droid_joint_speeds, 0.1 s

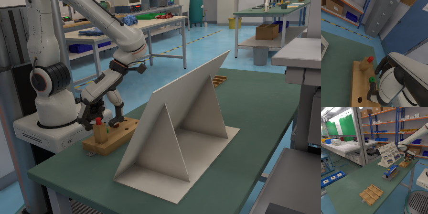R joints -12 -2 129 -56 96 113, 380 -49 40, -1 0 -100, -50 -87 0, 17, tips 24 39 155, 24 94 156, 9 62 105, -14 57 94, -30 56 84. Torso joints 375. Base. Camera 1080 -645 465, -57 73 -37, 81 59 -7

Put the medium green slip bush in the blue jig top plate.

[0.00, 0.10, 0.05, 0.06, -0.17, 0.14, 0.87, 0.000, 0.000, 0.000, 0.000, 0.000, 0.000, 0.000, 0.000, 0.000, 0.000, 0.000, 0.000, 0.000, 0.000, 0.000, 0.000, 0.000, 0.000, 0.00]
